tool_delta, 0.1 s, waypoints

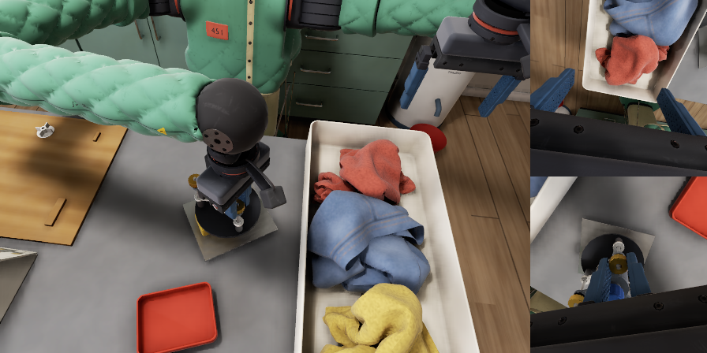R -31 488 281, 0 100 0, -61 0 -80, 22. L 287 338 379, 0 100 0, -99 0 11, 110. Base. Camera 1470, 3 82 57, 100 -3 0

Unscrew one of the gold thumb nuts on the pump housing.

R499499500500500468478 L500500500500500500500 B500500500
